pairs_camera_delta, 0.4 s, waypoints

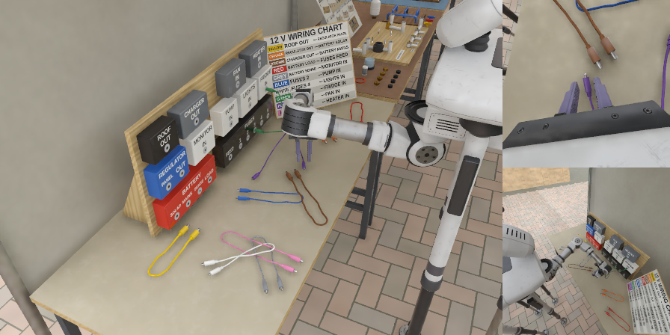R 196 -34 1693, 2 99 13, -100 1 6, 28. Base. Camera 1051, -4 -79 -61

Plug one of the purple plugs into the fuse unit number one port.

position x=+1 y=+17 z=+13
